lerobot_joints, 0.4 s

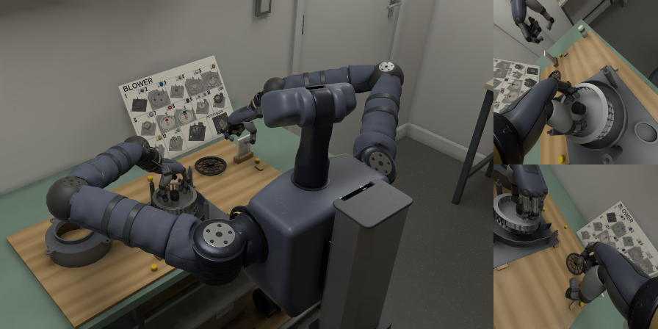R joints 125 54 -126 110 94 -42 21, 543 -195 185, 0 0 -100, 83 56 0, 18, tips 17 23 106, 17 70 108, 6 43 74, -10 40 66, -21 39 60. L joints 100 36 -107 95 118 -45 -35, 527 55 111, 0 1 -100, -14 99 1, 48, tips 15 -15 124, 24 -78 125, 6 -78 125, -10 -41 65, -21 -39 59. Torso joints 630. Base. Camera -538 649 1050, 64 -52 -57, -62 -79 2
{"right_j1.pos": 124.9, "right_j2.pos": 53.7, "right_j3.pos": -125.6, "right_j4.pos": 110.1, "right_j5.pos": 94.3, "right_j6.pos": -42.2, "right_j7.pos": 20.5, "right_grip.pos": 19, "right_thumb_x.pos": 17.1, "right_thumb_y.pos": 23.4, "right_thumb_z.pos": 106.4, "right_index_x.pos": 17.2, "right_index_y.pos": 70.0, "right_index_z.pos": 107.6, "right_middle_x.pos": 6.2, "right_middle_y.pos": 43.5, "right_middle_z.pos": 74.2, "right_ring_x.pos": -10.2, "right_ring_y.pos": 40.4, "right_ring_z.pos": 66.0, "right_little_x.pos": -21.2, "right_little_y.pos": 38.9, "right_little_z.pos": 59.8, "left_j1.pos": 99.6, "left_j2.pos": 35.9, "left_j3.pos": -107.5, "left_j4.pos": 94.8, "left_j5.pos": 117.5, "left_j6.pos": -45.5, "left_j7.pos": -35.4, "left_grip.pos": 50, "left_thumb_x.pos": 14.9, "left_thumb_y.pos": -15.3, "left_thumb_z.pos": 124.4, "left_index_x.pos": 23.9, "left_index_y.pos": -78.4, "left_index_z.pos": 125.3, "left_middle_x.pos": 6.4, "left_middle_y.pos": -78.2, "left_middle_z.pos": 125.2, "left_ring_x.pos": -10.0, "left_ring_y.pos": -40.5, "left_ring_z.pos": 65.3, "left_little_x.pos": -21.0, "left_little_y.pos": -38.6, "left_little_z.pos": 58.6, "t1.pos": 629.8, "forward.pos": 0.0, "left.pos": 0.0, "turn_left.pos": 0.0}

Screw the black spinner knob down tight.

{"right_j1.pos": 124.9, "right_j2.pos": 53.7, "right_j3.pos": -125.6, "right_j4.pos": 110.2, "right_j5.pos": 94.2, "right_j6.pos": -42.1, "right_j7.pos": 20.6, "right_grip.pos": 20, "right_thumb_x.pos": 16.7, "right_thumb_y.pos": 23.5, "right_thumb_z.pos": 106.9, "right_index_x.pos": 17.2, "right_index_y.pos": 70.0, "right_index_z.pos": 107.5, "right_middle_x.pos": 6.3, "right_middle_y.pos": 43.5, "right_middle_z.pos": 74.3, "right_ring_x.pos": -10.3, "right_ring_y.pos": 40.2, "right_ring_z.pos": 65.4, "right_little_x.pos": -21.1, "right_little_y.pos": 38.7, "right_little_z.pos": 59.3, "left_j1.pos": 113.4, "left_j2.pos": 33.7, "left_j3.pos": -124.6, "left_j4.pos": 106.7, "left_j5.pos": 90.7, "left_j6.pos": -29.2, "left_j7.pos": 20.0, "left_grip.pos": 50, "left_thumb_x.pos": 15.0, "left_thumb_y.pos": -15.4, "left_thumb_z.pos": 124.4, "left_index_x.pos": 23.9, "left_index_y.pos": -78.4, "left_index_z.pos": 125.2, "left_middle_x.pos": 6.4, "left_middle_y.pos": -78.4, "left_middle_z.pos": 125.2, "left_ring_x.pos": -10.1, "left_ring_y.pos": -40.6, "left_ring_z.pos": 65.5, "left_little_x.pos": -20.7, "left_little_y.pos": -38.6, "left_little_z.pos": 58.5, "t1.pos": 629.5, "forward.pos": 0.0, "left.pos": 0.0, "turn_left.pos": 0.0}
